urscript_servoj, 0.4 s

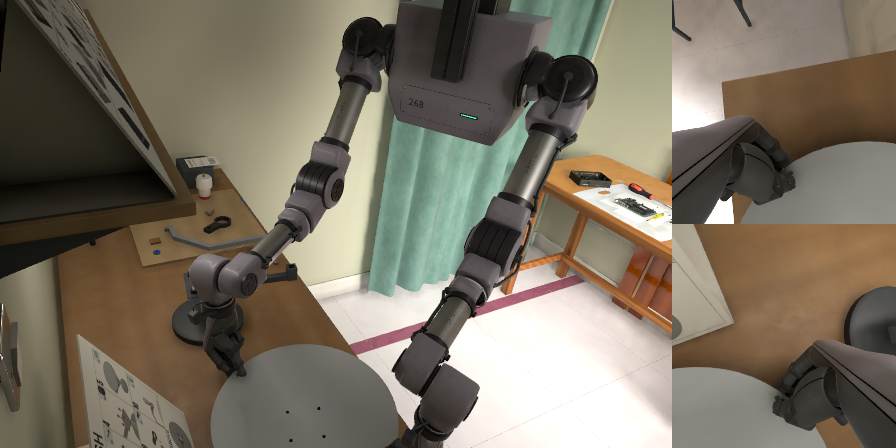R joints 31 -4 48 8 -79 90, 554 -167 44, 0 75 -66, 0 -66 -75, 0, tips 15 40 124, 21 53 124, 5 52 126, -12 41 58, -27 38 53. L joints 31 -3 47 9 -79 89, 555 177 44, 0 -75 -66, -1 -66 75, 0, tips 15 -41 124, 21 -55 125, 5 -53 125, -12 -41 57, -27 -39 52. Torso joints 630. Base. Camera 1124 346 857, -76 -42 -50, -53 84 9
servoj([0.5410, -0.0695, 0.8330, 0.1462, -1.3706, 1.5784]) # right
rq_move(255) # right
set_thumb([0.015, 0.040, 0.124]) # right
set_index([0.021, 0.053, 0.124]) # right
set_middle([0.005, 0.052, 0.126]) # right
set_ring([-0.012, 0.041, 0.058]) # right
set_little([-0.027, 0.038, 0.053]) # right
servoj([0.5455, -0.0517, 0.8280, 0.1641, -1.3705, 1.5588]) # left
rq_move(255) # left
set_thumb([0.015, -0.041, 0.124]) # left
set_index([0.021, -0.055, 0.125]) # left
set_middle([0.005, -0.053, 0.125]) # left
set_ring([-0.012, -0.041, 0.057]) # left
set_little([-0.027, -0.039, 0.052]) # left
set_torso([0.630])
set_base([0.000, 0.000, 0.0000])

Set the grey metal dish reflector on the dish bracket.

servoj([0.4991, -0.0702, 1.1263, 0.1395, -1.6152, 1.6256]) # right
set_thumb([0.017, 0.056, 0.118]) # right
set_index([0.020, 0.047, 0.122]) # right
set_middle([0.005, 0.042, 0.121]) # right
set_ring([-0.011, 0.041, 0.057]) # right
set_little([-0.027, 0.039, 0.051]) # right
servoj([0.5286, -0.0600, 1.0787, 0.1552, -1.6030, 1.5927]) # left
set_thumb([0.017, -0.058, 0.117]) # left
set_index([0.020, -0.046, 0.122]) # left
set_middle([0.005, -0.046, 0.121]) # left
set_ring([-0.011, -0.041, 0.057]) # left
set_base([0.000, 0.000, -0.0001])
